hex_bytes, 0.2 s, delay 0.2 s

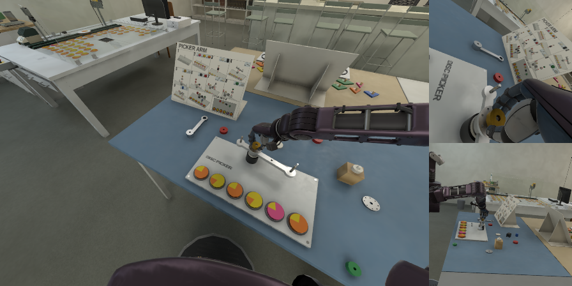R 151 405 321, 0 100 -1, -48 1 88, 21, tips 13 22 104, 21 55 105, 5 56 105, -9 35 48, -18 34 43. Base. Camera 512, 0 78 63, 100 0 0

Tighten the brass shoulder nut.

8008008008017F8D3CEB8800800800800800800800800800800800800800800800800800800
